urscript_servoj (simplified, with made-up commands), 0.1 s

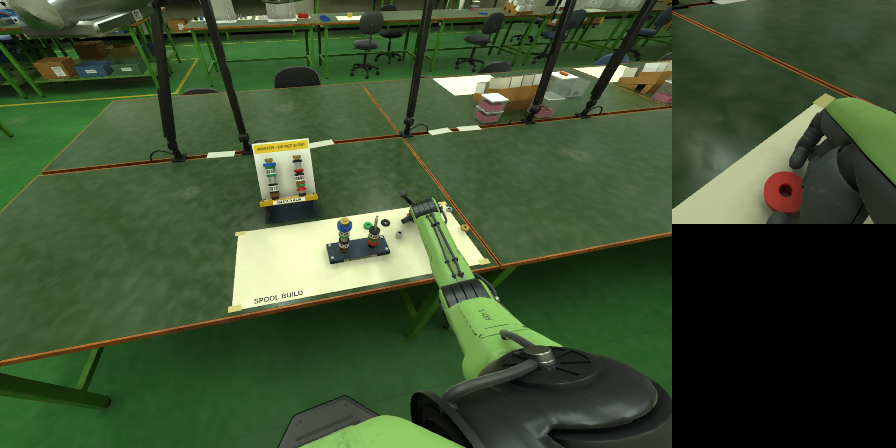R joints 28 28 59 -52 76, 634 -483 9, 43 13 -90, 29 -96 0, 26, tips 16 18 107, 16 75 108, 6 44 74, -10 40 66. Torso joints 649. Base. Head -18 48. Camera 125 -25 663, 64 -21 -74, -31 -95 0
servoj([0.4863, 0.4967, 1.0371, -0.9143, 1.3332])
rq_move(186)
set_thumb([0.016, 0.018, 0.107])
set_index([0.016, 0.075, 0.108])
set_middle([0.006, 0.044, 0.074])
set_ring([-0.010, 0.040, 0.066])
set_torso([0.649])
set_base([0.000, 0.000, 0.0000])
set_head([-0.3157, 0.8363])

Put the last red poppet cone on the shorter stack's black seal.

servoj([0.4917, 0.4918, 1.0104, -0.8866, 1.3211])
rq_move(202)
set_thumb([0.017, 0.023, 0.107])
set_index([0.017, 0.071, 0.108])
set_base([0.000, 0.000, 0.0001])
set_head([-0.3135, 0.8344])
